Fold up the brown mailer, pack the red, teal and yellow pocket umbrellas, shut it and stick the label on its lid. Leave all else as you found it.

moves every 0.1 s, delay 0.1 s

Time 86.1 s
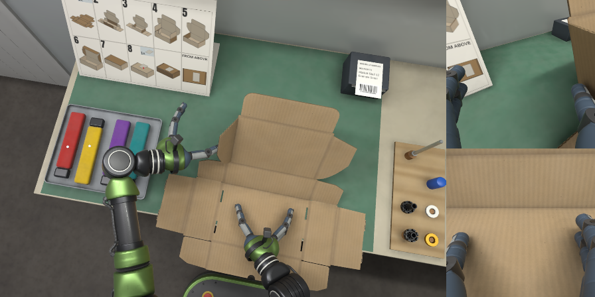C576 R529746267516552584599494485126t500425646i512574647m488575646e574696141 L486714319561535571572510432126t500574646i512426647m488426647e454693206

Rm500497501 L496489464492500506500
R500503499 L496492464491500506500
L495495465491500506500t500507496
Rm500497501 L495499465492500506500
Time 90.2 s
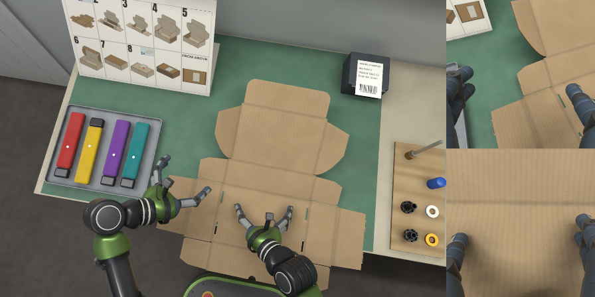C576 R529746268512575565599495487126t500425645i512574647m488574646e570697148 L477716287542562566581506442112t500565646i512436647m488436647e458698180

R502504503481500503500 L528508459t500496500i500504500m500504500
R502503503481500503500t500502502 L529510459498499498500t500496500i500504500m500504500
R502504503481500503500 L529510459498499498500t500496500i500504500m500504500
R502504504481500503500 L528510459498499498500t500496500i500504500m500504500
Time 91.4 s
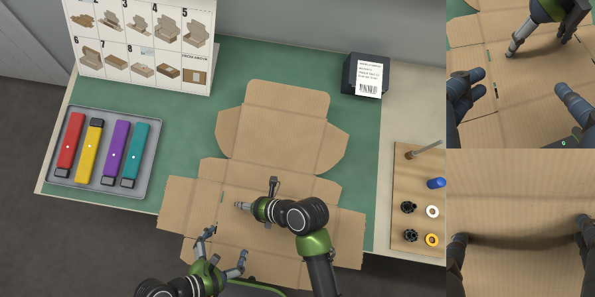C576 R529746271503599514599499489126t500425645i512574647m488574646e562695176 L501728244542565564584500445083t500551646i512450647m488450647e453687134

L502517452t500496500i500505500m500505500
R501503499m500496502 L501518453t500496500i500505500m500505500
L503522455501500499500t500496500i500505500m500505500
L504527459503500498500t500496500i500505500m500505500
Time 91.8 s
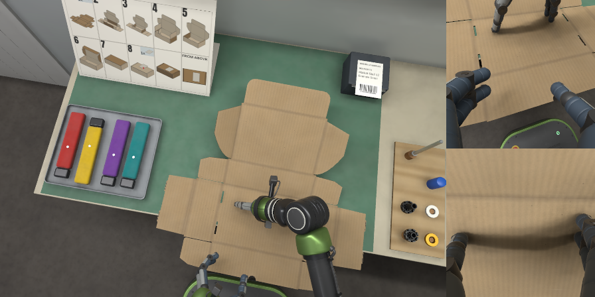C576 R529746271503599514599499489126t500425645i512574647m488574647e562695177 L502734228542564564584500445072t500546646i512456647m488456647e446678122

L505535469505500497500t500496500i500505500m500505500
L504542481507500496500t500495500i500505500m500505500
L503547495509500494500t500495500i500505500m500505500
L504545507511500493500t500495500i500505500m500505500
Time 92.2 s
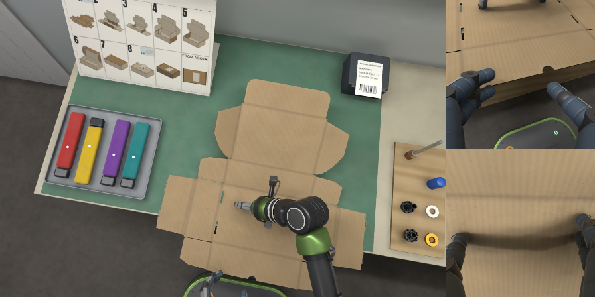C576 R529746271503599514599499489126t500425645i512574647m488574647e562695177 L503746218544559568584500445061t500541646i512462647m488462647e431673121

L506532523510500494500t500495500i500505500m500505500
L508515534508500496500t500495500i500505500m500505500
L506496528505500497500t500495500i500505501m500505500
Rt500502501m500495502 L504482514503500498500t500494500i500504501m500505500
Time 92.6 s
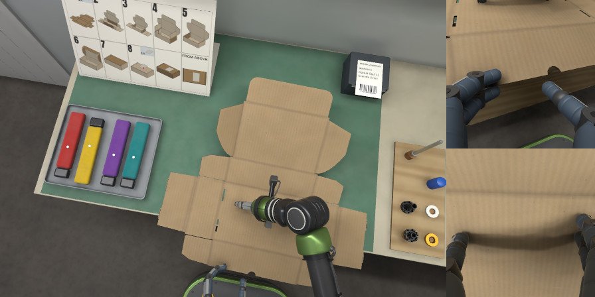C576 R529746271503599514599499489126t500426646i512574647m488574647e562695177 L505755225547548574584500446049t500535646i512469646m488468647e439679126

L503473503t500494500i500504501m500505500
L504470500t500494499i500505500m500505500
L505470504t500494500i500505500m500505500
Rt500501500 L505470508500501500500t500495500i500505500m500505500
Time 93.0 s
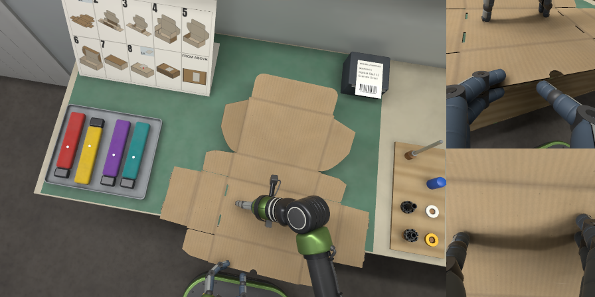C576 R529746271503599514599499489126t500426646i512574647m488575647e562695177 L506747227548546575584500446036t500527645i512475647m488473647e439679125

Rt500499500 L505472514499501501500t500495500i500505500m500505500
Rm500494502 L505474519498501502500t500495500i500505500m500505500
L505477525496501503500t500495500i500505500m500505500
L505480528495501503500t500495500i500505500m500505500
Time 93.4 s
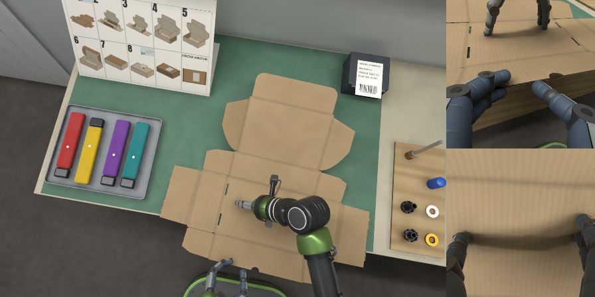C576 R529746271502599515599499489126t500425646i512574647m488575646e562695177 L507739230548548574584500446027t500522646i512480647m488476647e439678124

L505486531494500504500t500494500i500505500m500506500
Rt500501500 L505491532494500504500t500494500i500505500m500506500
L504496531494500505500t500494500i500505500m500506500
L504500528494500505500t500495500i500504500m500506500
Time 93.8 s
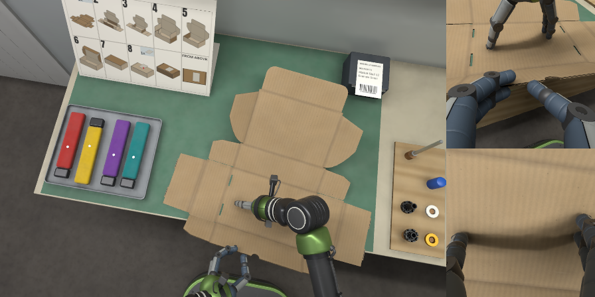C576 R529746271503599514599499489126t500424646i512574647m488574647e562695177 L508735239546555570584499445015t500516646i512486647m488481647e443682129

Rt500501500 L503501523495500504500t500496500i500503500m500507499
L502501518496499503500t500499500i500501500m500502499
L501500512t500493497i500507497m500507497
Lt500487494i500512495m500511496
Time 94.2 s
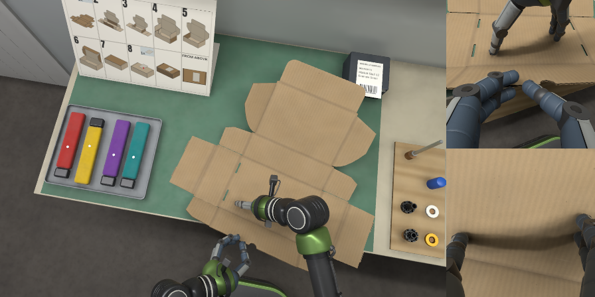C576 R529746271503599514599499489126t500425645i512574647m488574647e562695177 L509736246544561566584499445005t500510645i512490647m488487646e446687137

L500499503500500501500
Lt500494497i500505498m500507497
Lt500499500i500502499m500502499
Lt500501501i500500501m500500501
L499498499t500503502i500498501m500498501
Rt500501501 L498497496t500504503i500498501
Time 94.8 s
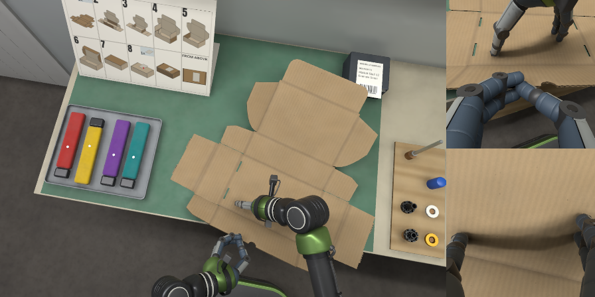C576 R529746271503599514599499489126t500425645i512574647m488574647e562695177 L509736247543561566584500445000t500503641i512495645m488494644e447688138

Rm500495501 L497495492t500505503m500497501
L495493488i500498501
R500502497 L494493483t500505501i500496501m500498501
R500499498m500495502 L493495479501500499500i500497501
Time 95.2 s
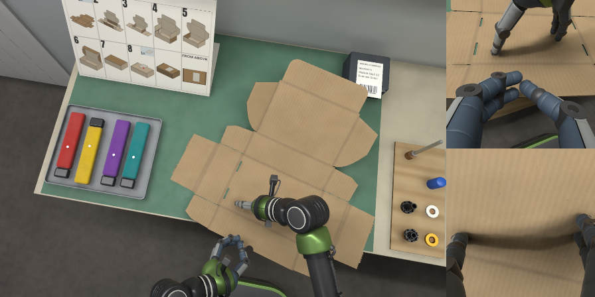C576 R529746271503599514599499489126t500424645i512574647m488574646e562695177 L508735245543561566584500445000t500508645i512493646m488491646e447687136

R500494499 L494500476502500499500m500499501
R501489502500501500500 L495506474503499498500
R504487506499502500500 L497510474504499498500
R508488510499505500500m500503500 L498513474505499497500
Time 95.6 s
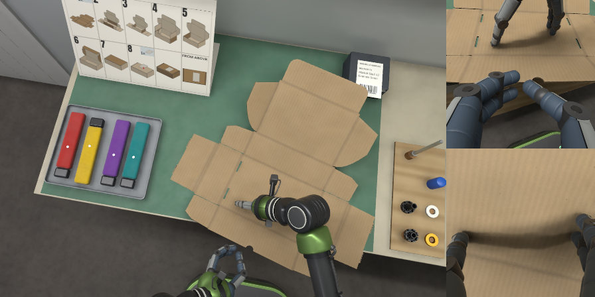C576 R529745271503599514599499489126t500425646i512574647m488570648e562695177 L506734238544560567584500446004t500511645i512490646m488490647e445682129

R510492513498507500500m500504499 L498515475505499497500
R511496515498508501500t500499500 L497516475505499497500
R511498516497509501500m500502499 L497516476505499497500
R512499516497509501500 L498517476505500497500
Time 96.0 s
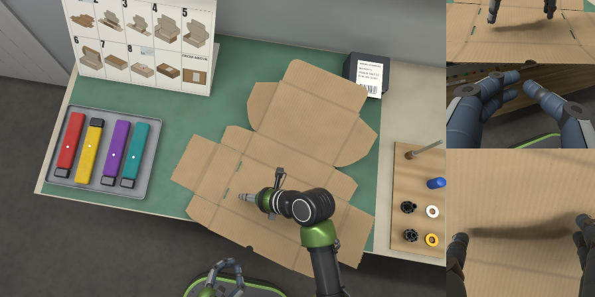C576 R532742275503599512598499482126t500425646i512574647m488573647e562694181 L505739230545555571585500447004t500511645i512490646m488490647e440678123

R512500515497509501500 L499519479506499496500
R512500515498508501500 L500522483507499496500
R511500515498508501500 L501524486508498496500
R511502515498508500500 L502526488508498496500
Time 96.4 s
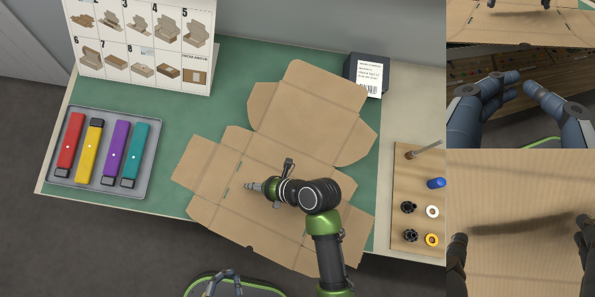C576 R536742281503600508596500472126t500424646i512574647m488574647e563693186 L505745223546548575585500447004t500511645i512490646m488490647e433675123

R510505513498508500500 L501525489507498496500
R508510509 L500523491506499497500
R506512506499503500500 L499519492505499497500e463508550
R504512503 L500515493505499497500e466507554
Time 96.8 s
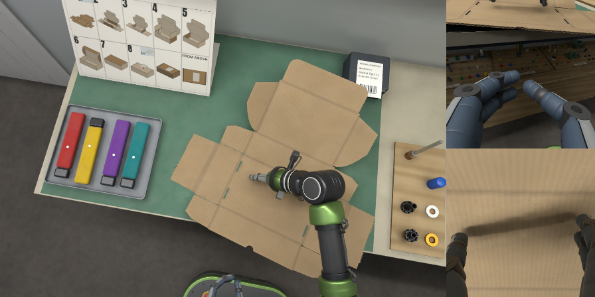C576 R540744285503600505593499464126t500424646i512574647m488574647e563691190 L505753220547539579586500449004t500511645i512490646m488490647e418677136

R502510501 L500513495503499499500e472506552
R501506500 L499509498
Rt500501500 L499505499e493502516
Rm500499500
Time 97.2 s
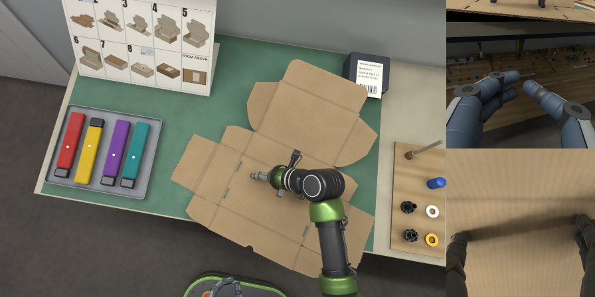C576 R540746286502600505593500463126t500424646i512574647m488575646e563691191 L505758218548534581586500449004t500511645i512490646m488490647e409679152

Rt500501499 L500500500
hold
Rt500502500m500498501
hold
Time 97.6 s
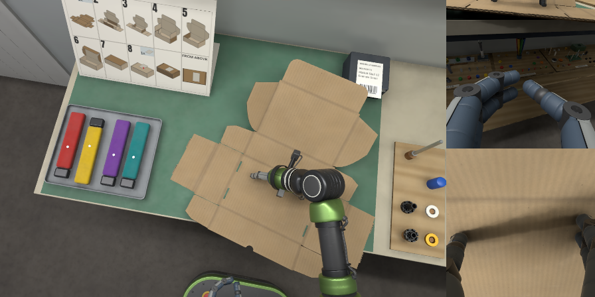C576 R540747286503600505593499463126t500424645i512574647m488575646e563691191 L505758218547534581586500450004t500511645i512490646m488490647e408679153

Rt500502501
hold
Rm500497501 L501500500
Rt500503502
hold
Rm500497502 L501500500
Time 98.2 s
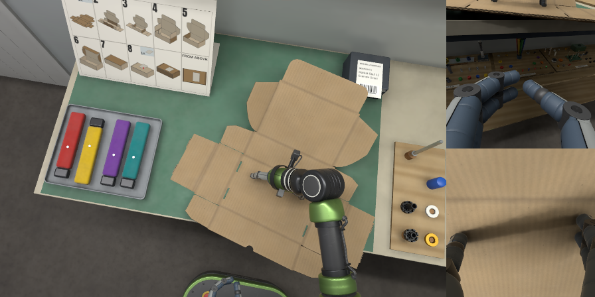C576 R540747286503600505593499463126t500424645i512574647m488575646e563691192 L505758218547534581586500450004t500511645i512490646m488490647e408679152

hold
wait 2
R500504497500500500500m500496501
R499504496500499500500t500503502
R497504493500498500500
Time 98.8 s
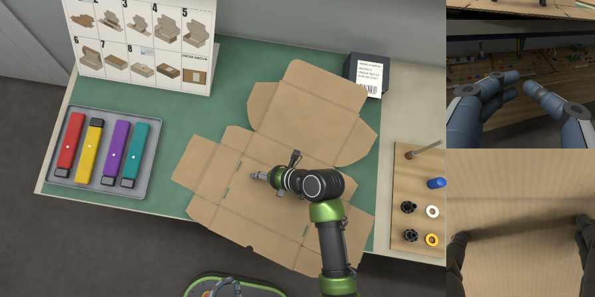C576 R540746286503600505593500463126t500425645i512574647m488575646e563691191 L505758218547534581586500450004t500511645i512490646m488490647e409679152

R495504491500496500500 L500500500
R494504488499495500500t500503501
R493504487499495499500m500496502 Le499500503
R494504487499495499500m500495502 Le498500504
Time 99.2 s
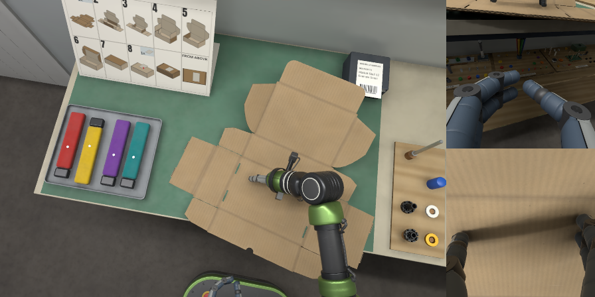C576 R539746284502600505594500467126t500425646i512574647m488575646e563692190 L505758218547534581586500450004t500511645i512490646m488490647e409679152

R494504488500494499500 Le498500505
R494505488499494500500 Le497500505
R493505487499494500500 Le497500505
R493505487499494500500t500502500 Le497500505
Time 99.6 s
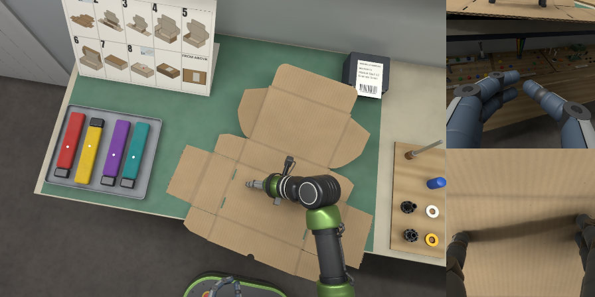C576 R537746281502600506596500472126t500425646i512574647m488574646e563692188 L505758218547534581586500450004t500511645i512490646m488490647e409679151

R493505487499494499500 Le497500505
R493505487499494500500m500495502 Le497500505
R492504486499494500500 Le497500505
R492504486499494500500t500501501 Le497500505
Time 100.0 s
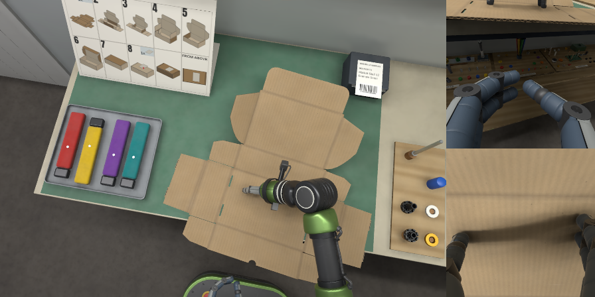C576 R534746278502600506598500478126t500426645i512574647m488575646e562693186 L505758218547534581586500450004t500511645i512490646m488490647e409679151

R492504487500494500500m500494502 Le497500505
R493505487500494500500 Le497500505
R493505487499494500500 Le497500505
R493505487499495500500t500501500 Le497500505
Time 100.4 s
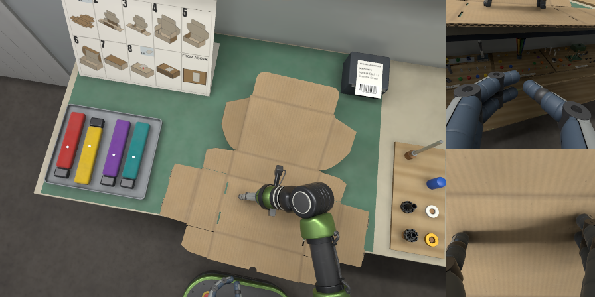C576 R532746275501600506599500485126t500426646i512574647m488574646e562694184 L505758218547534581586500450004t500511645i512490646m488490647e409679151

R494505488499495500500 Le497500505
R495504490 Le497500505
R496504491499497500500t500500501 Le497500505
Rm500494503 Le497500505
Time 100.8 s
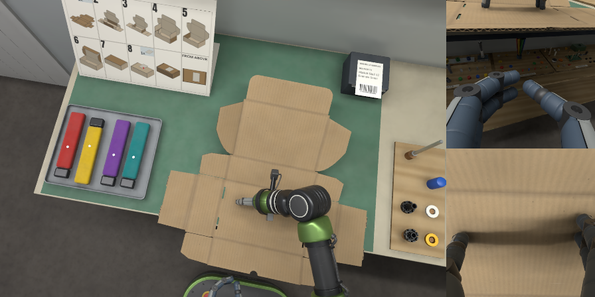C576 R530746272501600506599500489126t500426645i512574647m488574646e562694182 L505758218547534581586500450004t500511645i512490646m488490647e409679151

Le497500505
Rt500501500 Le497500505
Le497500505
Le497500505
Le497500505
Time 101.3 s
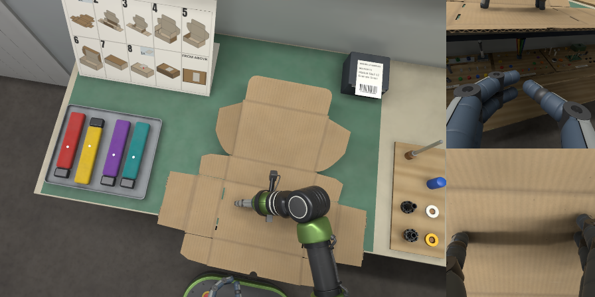C576 R529746272501600506600500490126t500425646i512574647m488574647e562694182 L505758218547534581586500450004t500511645i512490646m488490647e409679151

Le497500505
Le497500505
L501497502501499499500
L502496506e518501476
Rm500494501 L503496510501500499500e536503458
L503496514501500500500
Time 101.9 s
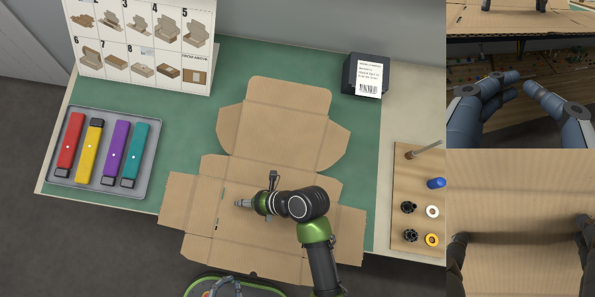C576 R529746272501600505600499490126t500425645i512574647m488574647e562694182 L505757219547533582587499450004t500511645i512490646m488490647e410680150

L504496517
L504494521501501500500
Rm500495502 L503491522501501500500
L502488521501501500500
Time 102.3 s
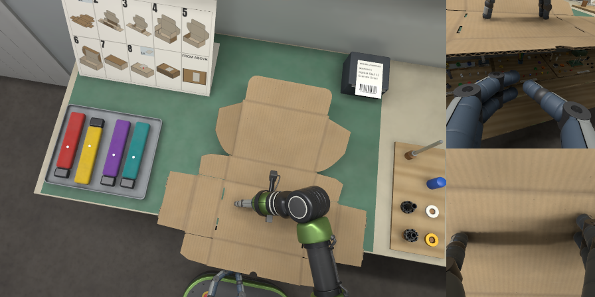C576 R529746271501600505600500490126t500425645i512574647m488574646e562694182 L507755225547532582587500450004t500511645i512490646m488490647e427681135

L502483516501502500500
L500479510499503501500
L500475506497503502500
Rm500495503 L500473506495503503500
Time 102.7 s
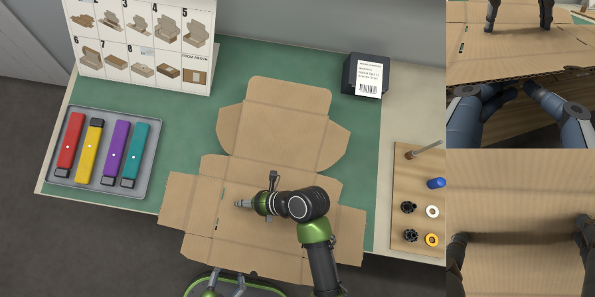C576 R529746271501600505600500490126t500425645i512574647m488574646e562694182 L507750231549532581586500448004t500511645i512491646m488490647e438682130

L501473509494503503500
L502474512494502504500i500499500
R501507497500499500500 L503476516493502505500
L504478520491501506500
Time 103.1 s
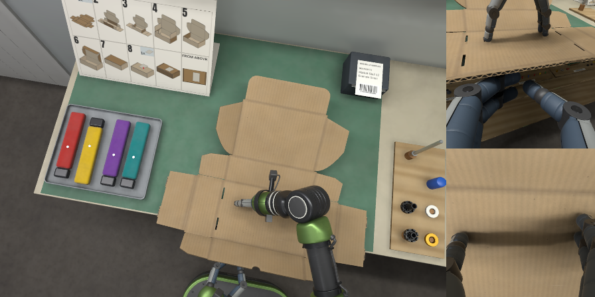C576 R529745272501600506600499490126t500425645i512574647m488574647e562694182 L507742233550540577584500446004t500511645i512491646m488490647e443681126

L505480525491500506500i500498501
L506485528491500506500
R501510496 L505489529491500506500i500496502
L504494527492500506500
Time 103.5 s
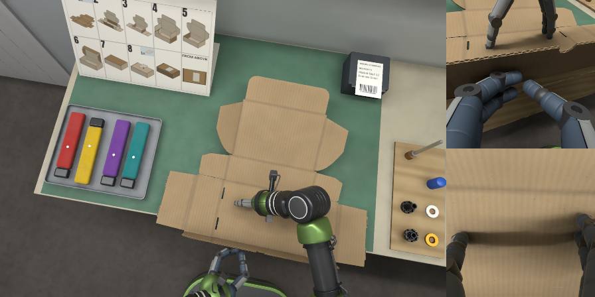C576 R529745272501600506600500490126t500425645i512574647m488574647e562694182 L508736240547551572584500445003t500511645i512493645m488490647e444683129

L503497523493500505500i500493503
Rt500501501m500495501 L502499518495500503500i500492504
L502500513497500502500
Li500491504
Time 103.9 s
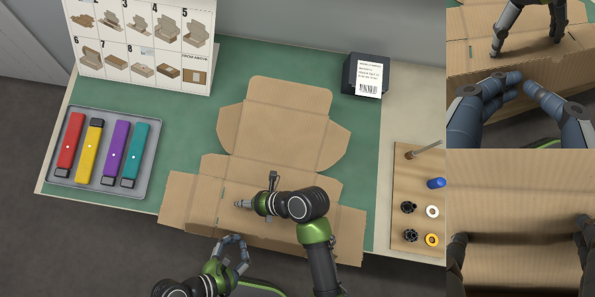C576 R529746271501600506600499491126t500424645i512574647m488573647e562694182 L509735247544559567584500445003t500511645i512493645m488490647e447688137

Rt500502501m500496501
Li500491503
hold
Li500491503
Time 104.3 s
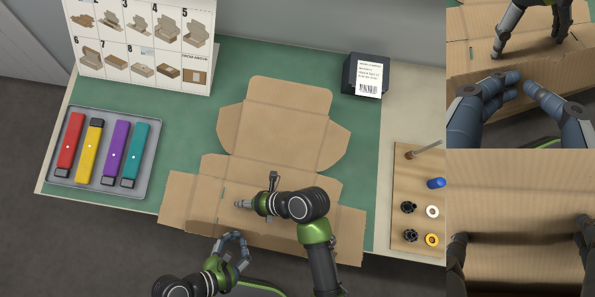C576 R529746271501600506600500491126t500424646i512574647m488573646e562694182 L509735248544560567584500445004t500511645i512492646m488490647e447688139

Rm500496502 L501500502500500500500
Rt500503501m500497502 L502500508498500501500i500491503
Rt500503500 L503501515495500503500
L504503518494500503500i500492502
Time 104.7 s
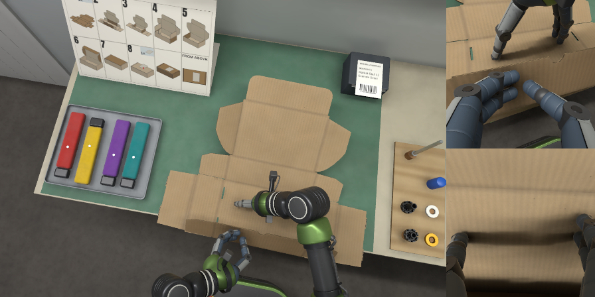C576 R529746271501600506600500491126t500425646i512574647m488574647e562694182 L509736249543561566584500445005t500511645i512490647m488490647e447689139

L504506518495500503500
Rt500502501 L503505512497500502500
Li500495501
Rm500496501 L502503502i500496501
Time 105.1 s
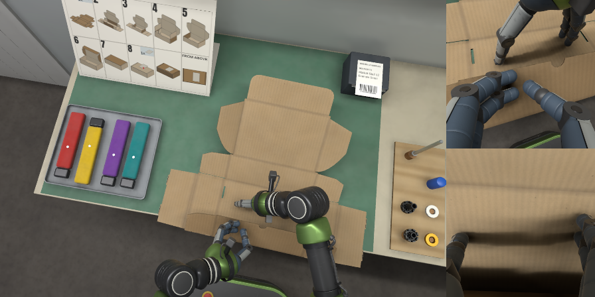C576 R529746271501600506600499491126t500425645i512574647m488574647e562694182 L510737254541567563584500445005t500511645i512487647m488492646e449692146

Li500496501m500497501
Li500497502
Lm500496502
L503503502499500500500i500498501
L503504504i500498501
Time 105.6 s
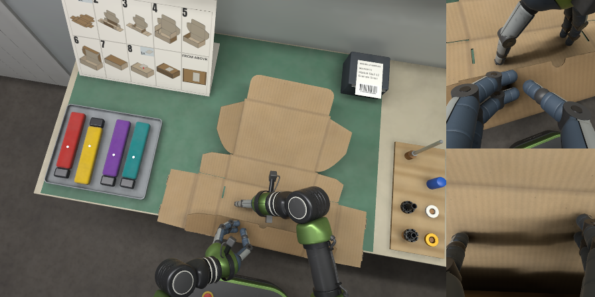C576 R529746271501600506600499491126t500425645i512574647m488574646e562694182 L510737254540567563584500446004t500511645i512488647m488492645e449692146

Rt500501501 L503505506i500499501m500495502
L503505507499500500500m500495503
L503505507i500499501m500494503
Li500499501m500492504
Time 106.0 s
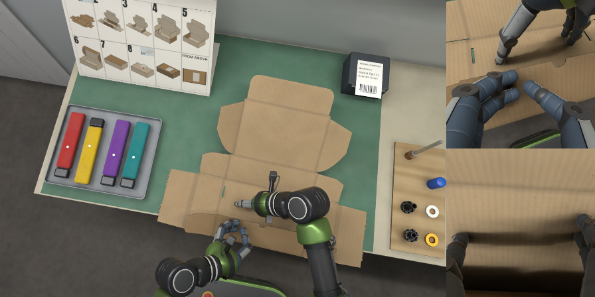C576 R529746271501600506600500491126t500425646i512574647m488574646e562694182 L510737255540568562584500446003t500511645i512489647m488493645e450692148

L503505505500501500500
Lm500490505
L503504503m500489505
Lm500488506
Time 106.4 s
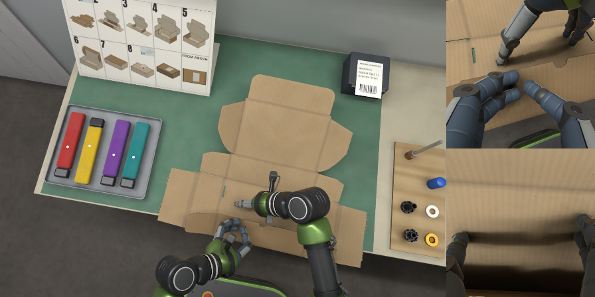C576 R529746271501600506600500491126t500425646i512574647m488574646e562694182 L510737256539568561584500446002t500511645i512490647m488494644e450693149

Lm500487506
L502501499501500499500m500486506
L501498495502500498500i500499501m500485506
L499494488503500498500m500485506
Rm500497502 L496491482504501497500m500485505
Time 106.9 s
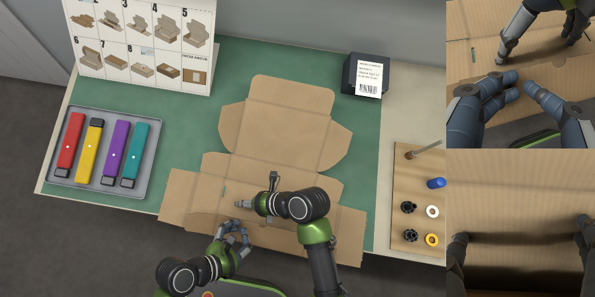C576 R529746271501600506600500491126t500425646i512574647m488574646e562694182 L510737255540568562584500446004t500511645i512488648m488492646e450692148

L494489476505501497500i500501500
L494490471506500496500i500502499
L493495469506500496500m500496501
L493499468505500497500m500502499
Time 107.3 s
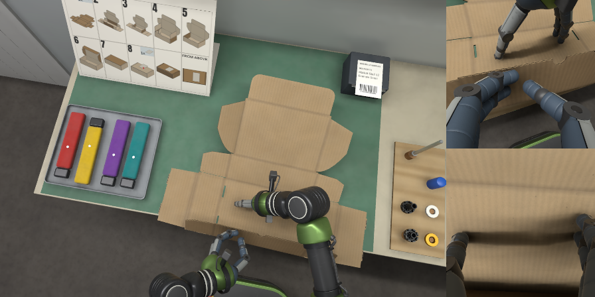C576 R529746271501600506600499491126t500425646i512574647m488574647e562694182 L508733247542563565584500446009t500511645i512490647m488480650e448689139

L493503470504500498500m500509497
L493505472m500509497
Rt500501500m500497501 L495505477501500499500m500507497
L497504482
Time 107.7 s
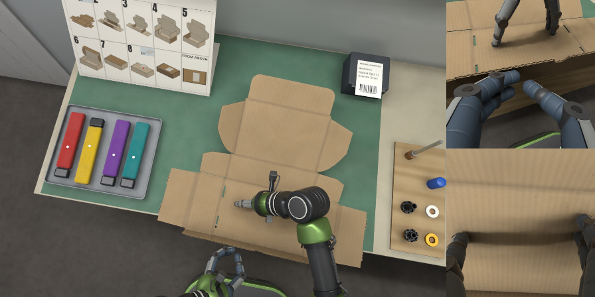C576 R529746271501600506600499491126t500425646i512574647m488574647e562694182 L505734237544559568584500446005t500511645i512491647m488487648e446683128

L499502489
Lm500501500
Rm500497501
hold
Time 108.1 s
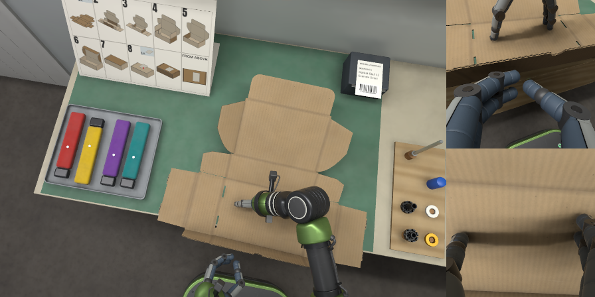C576 R529746271501600506600499491126t500425645i512574647m488574647e562694182 L505735234544559568584500446004t500511645i512491647m488490647e445680125

hold
L498492499498499499500t500509500i500491500m500491500
Rm500496501 L496483499495497498500t500517500i500482500m500483500
L494472498492495496500t500523500i500475500m500479500
L492465498490493495500t500526500i500473500m500475500
L490463503488490494500t500527500i500473500m500472500
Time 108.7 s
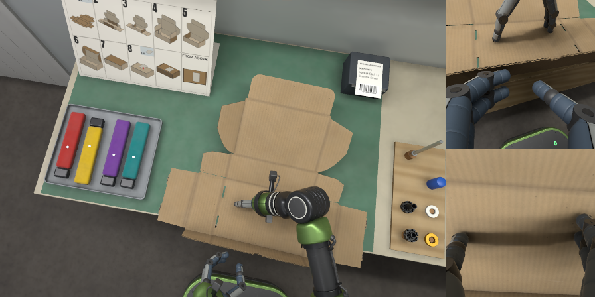C576 R529746271501600506600499491126t500425645i512574647m488574646e562694182 L503730233543561566585496448035t500527645i512475647m488476647e447679123

Rt500501501 L488466510486488493500t500527500i500473500m500470500
L488474519486487493500t500525500i500473500m500475500
L489482525486486493500t500519501i500481500m500480500
L489487529487485494500i500488500
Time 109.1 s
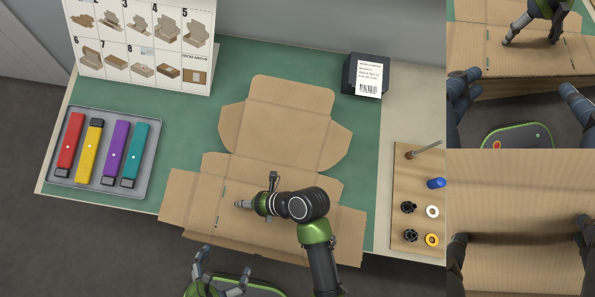C576 R529746271501600506600500491126t500425646i512574647m488574646e562694182 L500719236540568562590482461103t500561646i512441648m488441648e453680123

L489490531486485494500t500508499i500492499m500491499
Rm500497501 L489494531486485493500
L488497530486485493500
L486500529487486493500
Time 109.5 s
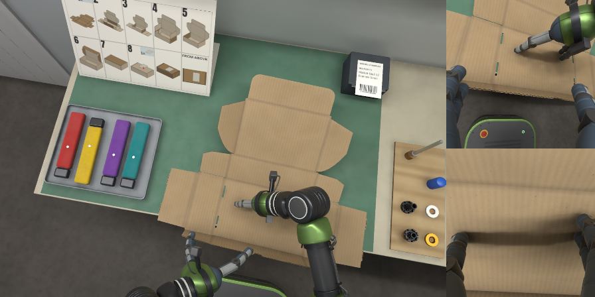C576 R529746271501600506600500491126t500425646i512574647m488574646e562694182 L496716246535575556594471481126t500574646i512427647m488427647e457686132

L484501528487486493500
L486503524489488493500
Rm500497502 L491502515492492495500
L496501507
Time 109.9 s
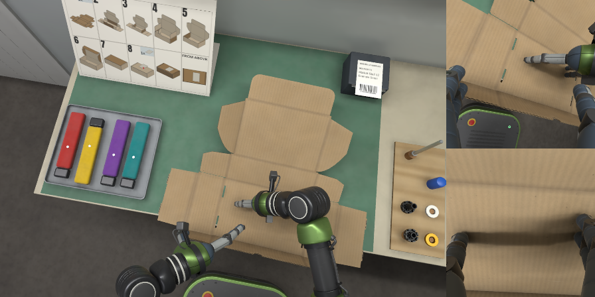C576 R529746271501600506600500491126t500425646i512574647m488574646e562694182 L491716256533580549592461501126t500575645i512426647m488426647e460691143

hold
hold
Rt500501500
hold
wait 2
